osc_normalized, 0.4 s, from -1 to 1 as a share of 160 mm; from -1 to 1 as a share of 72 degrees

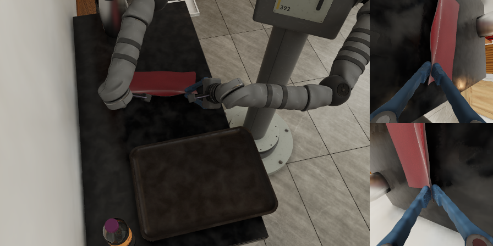R 523 -525 933, -53 -32 -78, 74 26 -62, 2. L 441 -290 934, -32 -67 -67, -75 -26 61, 2. Camera 1115 -63 1865, -50 -18 -85, -34 94 0

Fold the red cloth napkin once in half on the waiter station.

[0.007, 0.000, -0.009, 0.000, 0.000, 0.000, 0.75, 0.006, 0.001, -0.005, 0.000, 0.000, 0.000, 0.64]
